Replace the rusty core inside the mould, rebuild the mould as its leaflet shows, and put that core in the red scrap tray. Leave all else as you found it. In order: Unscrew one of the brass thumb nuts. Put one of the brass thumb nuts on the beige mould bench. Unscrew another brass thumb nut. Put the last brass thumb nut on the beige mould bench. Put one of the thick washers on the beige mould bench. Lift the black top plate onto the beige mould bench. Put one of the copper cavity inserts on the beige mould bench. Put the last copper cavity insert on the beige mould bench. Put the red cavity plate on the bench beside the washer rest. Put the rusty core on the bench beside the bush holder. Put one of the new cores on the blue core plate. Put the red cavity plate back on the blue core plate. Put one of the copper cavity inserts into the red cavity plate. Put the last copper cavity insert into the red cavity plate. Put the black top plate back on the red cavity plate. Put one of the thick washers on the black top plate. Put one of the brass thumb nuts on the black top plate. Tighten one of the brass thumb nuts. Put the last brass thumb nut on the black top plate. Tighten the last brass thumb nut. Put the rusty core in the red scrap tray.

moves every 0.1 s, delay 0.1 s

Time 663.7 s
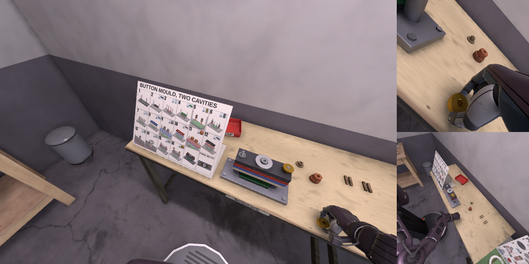C546 R602639283500600500536500593015t513519604i513558605m506537558r492533552l483533547e613557208

Rr500500498l500500498
hold
Rm500500498r500500498l500501498
R500500501
hold
Rm500501499r499501499l500501499
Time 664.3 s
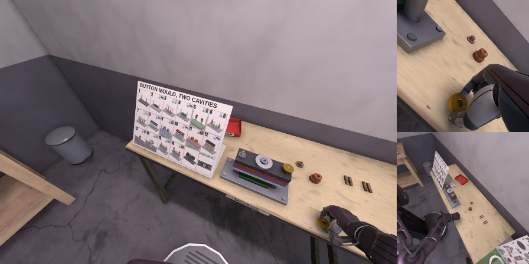C546 R602639283500600500536500593015t513520605i513558605m506537554r492533549l482534544e613557208

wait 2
R499496500
R499492500r500501499l500501500
R498487500e497502488
R498484500
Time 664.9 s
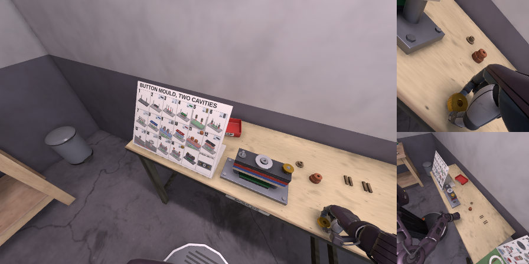C546 R602638283500600500535500593016t513520605i513558605m506538553r491534548l482535543e613557207

R497479501
R497474502500499500500
R496470503500496500500
R494467503500492500500
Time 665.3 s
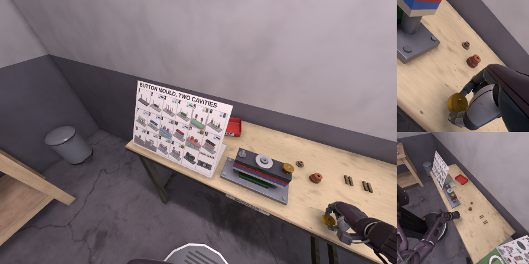C546 R601630283500600500535500594016t513520605i513558605m506538553r492535547l482535543e612557203

R491463504500489500500
R488459507500486500500
R485457512500484500500
R481458517500483500500
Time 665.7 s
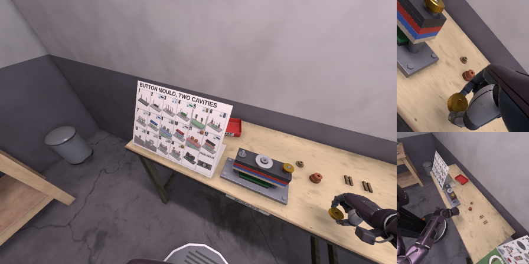C546 R598617285500600501523499597016t513520605i513558605m506538553r492535547l482535543e611556198

R477460521500483500500
R473463523500484500500e506488525
R469469525500484500500
R464477527500483500500
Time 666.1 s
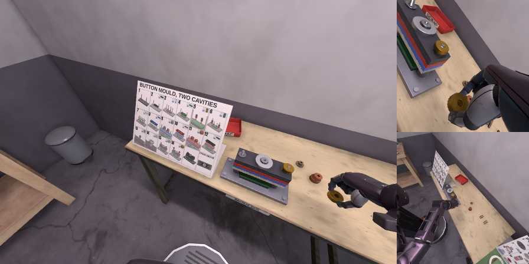C546 R590601292500600501501499600016t513520605i513558605m506538553r492535547l482535543e612551204

R462484529500483500500
R461491530500483500500
R460495530500484500500
R458496530500483500500
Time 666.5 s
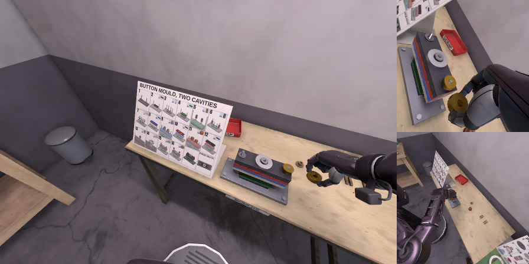C546 R577595303500600500479500598016t513520605i513558605m506538553r492535547l482535543e614546220

R458496530500484500500e491487548
R458497530501483500500
R459499528501484500500
R461501525500485501500
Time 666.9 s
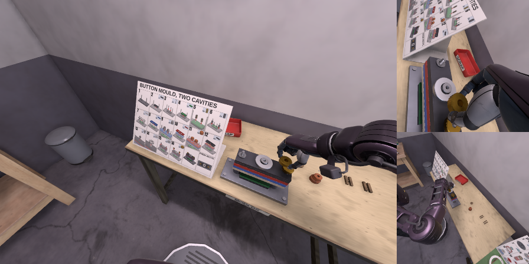C546 R561593314501600500458500591016t513520605i513558605m506538553r492535547l482535543e611541239

R465502523500487500500
R468503521501489500500e484498533
R472504518501493500500
R476506515
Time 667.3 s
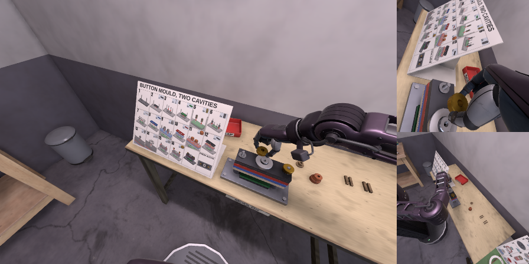C546 R547594323500600500442500581016t513520605i513558605m506538553r492535547l482535543e605540254

R482508511
R486511507e492499513
R491511504
R493508503
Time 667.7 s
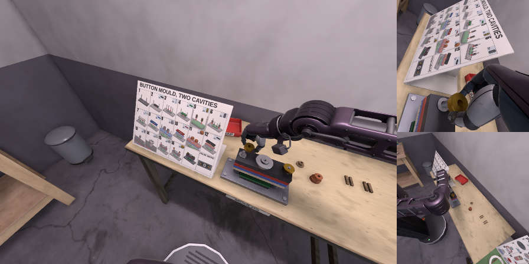C546 R540597328500600500440500580016t513520605i513558605m506538553r492535547l482535543e600540262

R496505501
hold
hold
hold
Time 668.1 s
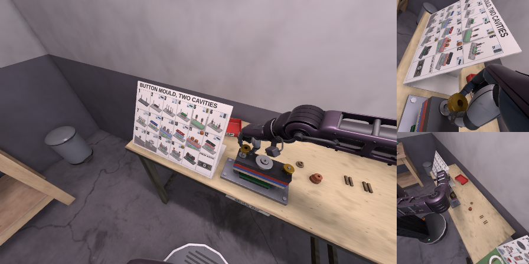C546 R539600329500600500440500580016t513520605i513558605m506538553r492535547l482535543e599541264

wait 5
R498501500
R497502500
R497502501
R498502501
R499502500
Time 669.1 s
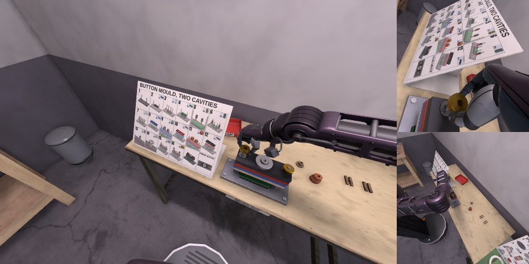C546 R538601329500600500440500580016t513520605i513558605m506538553r492535547l482535543e599541264

R499503500
R499503500
R498503500
R498503499
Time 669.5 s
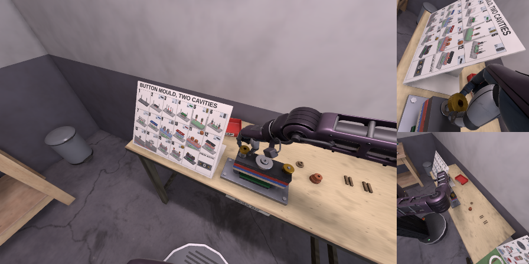C546 R538602330500600500440500580016t513520605i513558605m506538553r492535547l482535543e599542265

R498502499
R499503500
R499503500
R499503500
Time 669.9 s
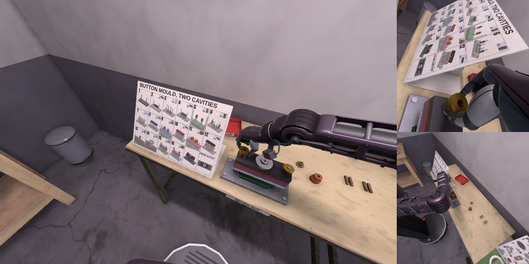C546 R538603329500600500440500580016t513520605i513558605m506538553r492535547l482535543e599543265

R498503499
R498503499
R499503500
R499503500
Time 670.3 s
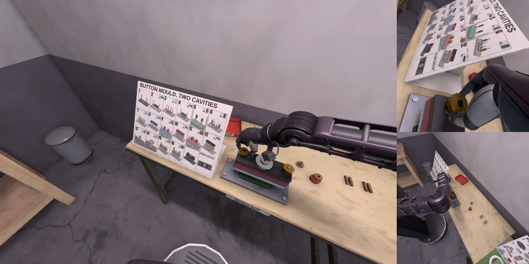C546 R538604329500600500440500580016t513519605i513558605m506538553r492535547l482535543e599543265

R498499500
hold
R499499500
hold
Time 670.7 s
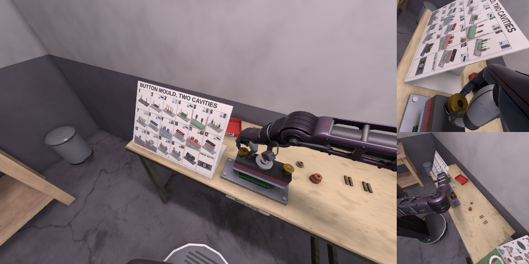C546 R538604329500600500440500580016t513519605i513558605m506538553r492535547l482535543e599544265

hold
hold
R499500500500511500500
R499500499500522500500
R499500499500530500500
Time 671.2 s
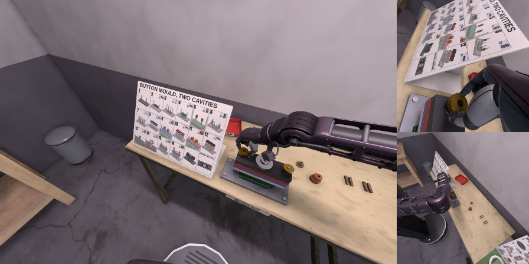C546 R538604329500600500443500582016t512519605i513558605m506538553r492535547l482535543e599543265

R499500499500531500500
R499500500501531500500
R499499500501530500500
R499499500500530500500
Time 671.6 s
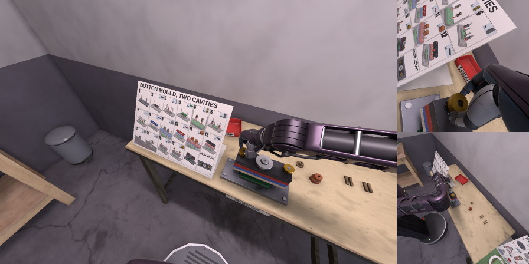C546 R539604329500600500479500598016t512520605i513558605m506538553r492535547l482535543e598544267

R498500500500530500500t503515496i502487497r500501500e484493517
R498500499500530500500e479483518
R498500499500530500500e474475518
R498500500500530500500e470473518
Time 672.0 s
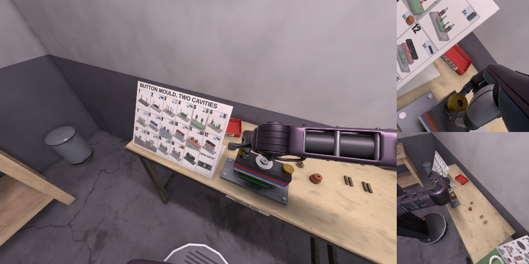C546 R539605329500600501519499598016t512520604i513558605m506538553r492536547l482535543e592542274

R498500500500530500500e467473518
R499500500500530500500e466474517
R499500500500531500500e464475515
R499500500499530500500e463477513
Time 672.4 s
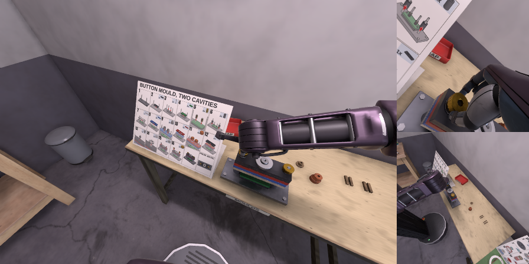C546 R539605329500600501555499583015t512520604i514559605m506538553r492536547l482535543e580532280

R499500500499530500500e462480511
R499500500499530500500e462482510
R499500500500530499500e463486509
R499500500500531500500
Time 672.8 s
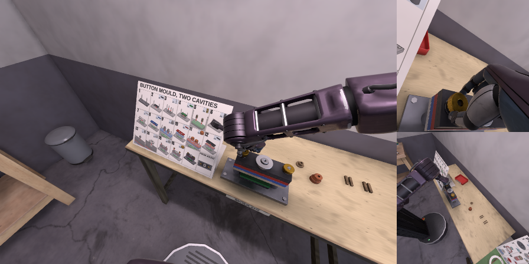C546 R540604328500600501583500555015t512520604i514558605m506538553r492536547l482535543e567524284

R499501500500529500500e479501508
R499501500500519500500
Rt504514496i501486496
hold
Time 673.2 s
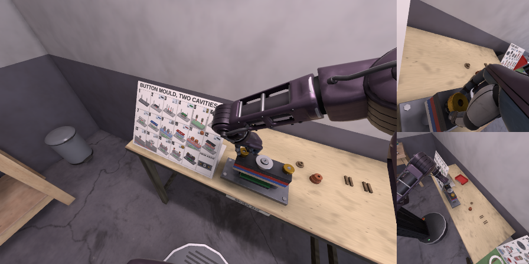C546 R540605328500600501597500522015t512520604i514558605m506538553r492536547l482535543e558523287

hold
hold
Rt502507499i501493499
Rt499500500i501500500
Rt500498500i500502500
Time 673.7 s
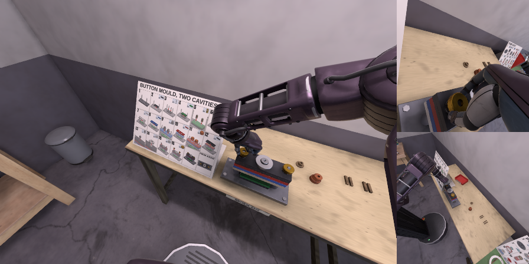C546 R540605328501600501598499522017t513519604i513559606m506538553r492536547l482535543e558523287

Rt500496500i500504500
Rt500493500i500507500m500499502r500500501l500500501
Ri500506500m500500505r500499504l500498504
Rm500500505r500499503l500499503
Rt500499500m500500505r500499505l500498504
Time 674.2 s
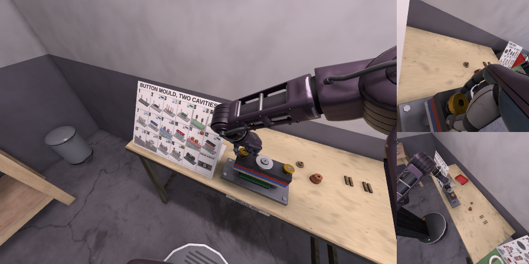C546 R540605328501600501598499522026t513513604i513566606m506537555r492535549l482535545e558523287

R499500499500494500500m500499504r500499504
R499500499500482500500m500499503r500499504l501499502
R500499499500472500500l501500502e512490490
R500499499500467500500m500500501r500500501
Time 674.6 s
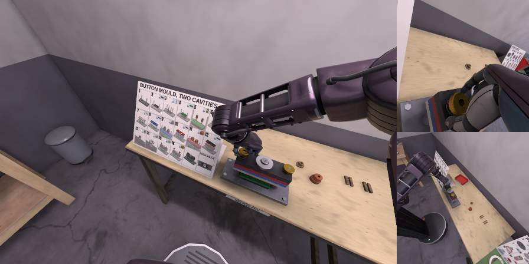C546 R540605328501600501595499530027t513512604i513567605m506536561r492534554l482533548e559522287

R500499499500466500500l500500501
R499499499500466500500e526499489
R499499500500467500500e532506488
R499499500500467500500e539514487
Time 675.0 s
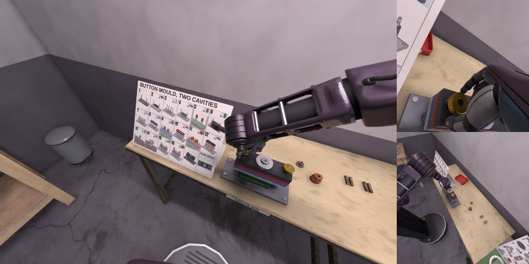C546 R540605328500600500573499568027t513512604i513567605m506536562r492534555l482533550e566519282

R499500500500467500500
R499499499500467500500
R498500499500466500500
R499499500500467500500
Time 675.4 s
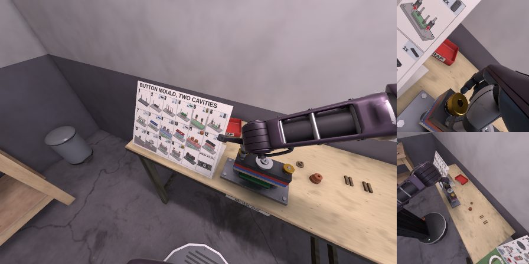C546 R539605329500600500537500593027t513512604i513567605m506536562r492534555l482533550e578523277

R500499500500467500500
R499499500500467500500e523508484
R499500499500467500500e523512485
R499500499500467500500e522516487
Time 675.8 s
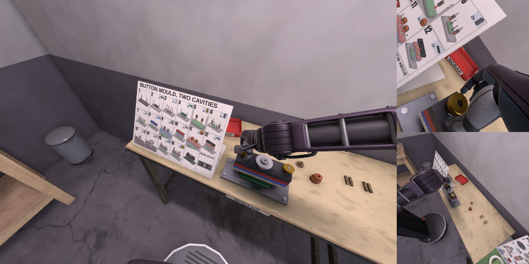C546 R539604329501600500493500600027t513512604i513567605m506536562r492534555l482533550e586524271

R500500500500467500500e518515489
R499500500500466500500e512511493
R499500501500472500500
R498499501
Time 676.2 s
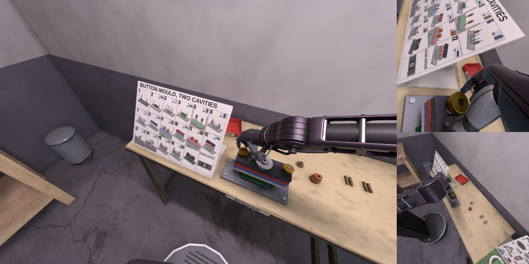C546 R539605329500600500451500587027t513512604i513567605m506536562r492534555l482533550e593530267

R498499500500495500500
hold
Rt500505500i500495500
hold
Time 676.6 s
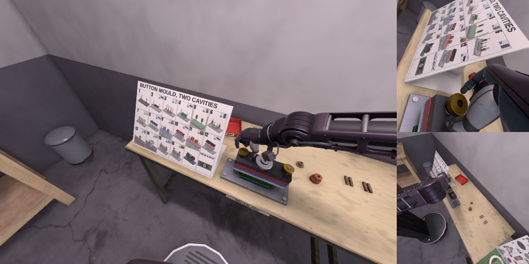C546 R538604329500600500440500580027t513512604i513567605m506536562r492534555l482533550e593530267

Rt500505500i500495500
Rt500504500i500495500
Rt500504500i500495500
Rt500504500i500495500
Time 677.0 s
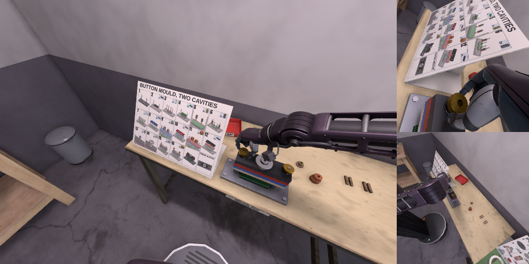C546 R538604329500600500440500580019t513517604i513561606m506536562r492534555l482533550e593530267

Rt500502499i500496499
Rt501508498i501491497m500500499r500500498l500500499
Rt501514497i502486496m500500497l500500498
Rt501514497i502485496r500500497l501500498
Rt501514497m500500497l501500498
Rm500500497r500500498l501500498
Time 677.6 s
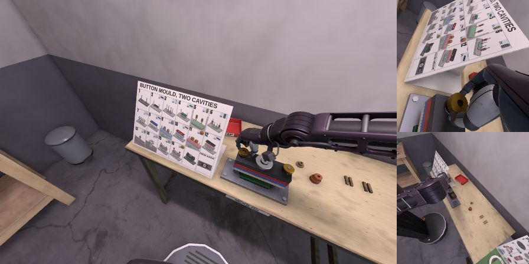C546 R538605329500600500440500580015t513520604i513558605m506536559r492534553l483533548e593530267

Rr500500498l500500498
Rm500500497r500500498l500500498
hold
R499500499500502500500m500500498r500500498l500500498
R499500499500510500500
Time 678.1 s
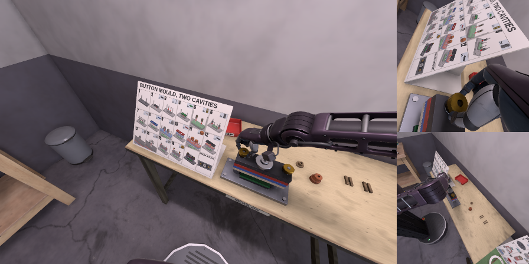C546 R538605329500600500440500580015t513519604i513558605m506536555r492533550l483533545e593530267

R499501499500519500500m500501498r500501498l500501499
R499500499500526500500
R499500500500528500500
R499500500501528500500
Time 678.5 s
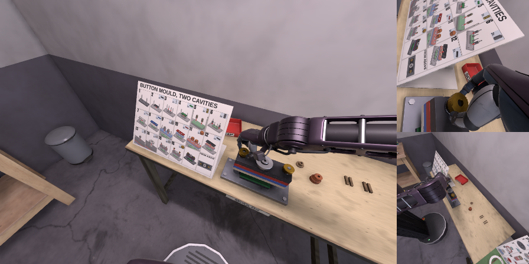C546 R539605329500600500462500592016t511520604i513558605m506537553r492534548l482534544e593530267

R499500500501528500500
R499500499500528500500
R499500499500527500500t503514497r499501499l500501499
R499500499500527500500e486499514
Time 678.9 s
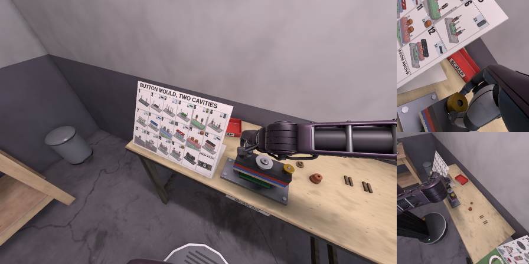C546 R539605329500600501498499600016t512520604i513558605m506537553r492534548l482534544e592533270

R499500499500527500500
R499500500500528500500
R498500500500528500500e478493516
R498500499500527500500e471483515
